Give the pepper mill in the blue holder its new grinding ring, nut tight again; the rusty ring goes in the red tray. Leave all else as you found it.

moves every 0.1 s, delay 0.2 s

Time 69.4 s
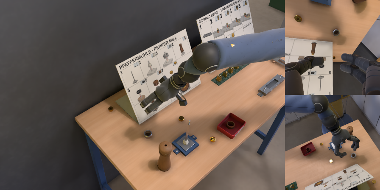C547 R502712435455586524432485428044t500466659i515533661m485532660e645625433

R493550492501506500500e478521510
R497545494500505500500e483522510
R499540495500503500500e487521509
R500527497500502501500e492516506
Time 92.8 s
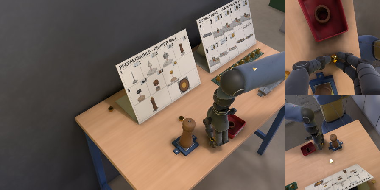C547 R570753421500600499538499407013t500484672i515521675m485519675e671631431

Rt500519492i500481494
hold
Rt500520491i500481493m500485494
hold
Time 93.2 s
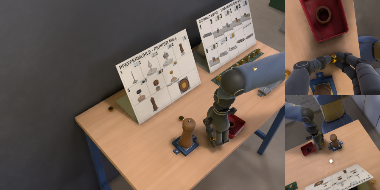C547 R570753421500600500539500408011t500485673i515520676m485517676e672631431

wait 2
R500498499
R500493499
R500486499500497500500
R499476499500487500500e507490493
R498467498500477500500e507486491
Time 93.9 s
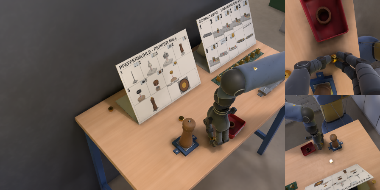C547 R570751422500600500540500408011t500485673i515520676m485517676e673630430

R497462498500468500500e506483490
R496462498500461500500e504481489
R495464498500458500500e502482489
R494466497500458500500e500483490
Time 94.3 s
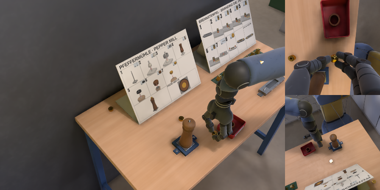C547 R569738421500600500570500429011t500485673i515520676m485517676e675622425

R493468497500459500500e498484491
R492470497500459500500e496484492
R490472497500458500500e495484492
R489473496500458500500e493484492
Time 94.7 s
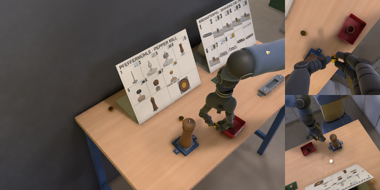C547 R567724421500600500598500482011t500485673i515520677m485517676e674614421

R488474496500458500500e492484492
R486474496500458500500e490484492
R483475495500459500500e487483492
R481476494500459500500e484483492
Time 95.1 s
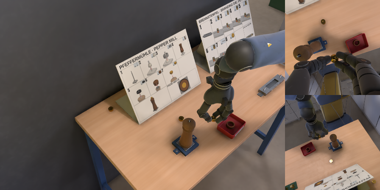C547 R562714420500600500590500543011t500485673i515520677m485517676e670606417

R477478494500458500500e481483492
R474481492500458500500i500480492m500485495e477484493
R468487491500459500500e471485494
R466494491500462501500e469488496
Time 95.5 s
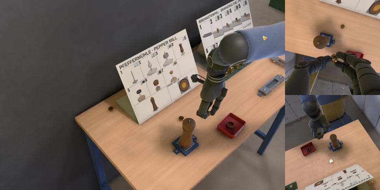C547 R553705418500600500549500587011t500485673i515520677m485517676e660598413

R472504493500469501500
R482511494500479501500
R492509496500489501500
hold
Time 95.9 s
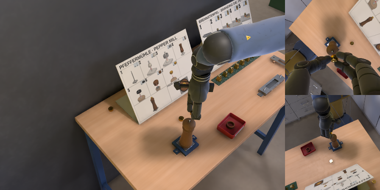C547 R541704415501600500501500600011t500485673i515520677m485517676e649594412

hold
R500499498
hold
hold
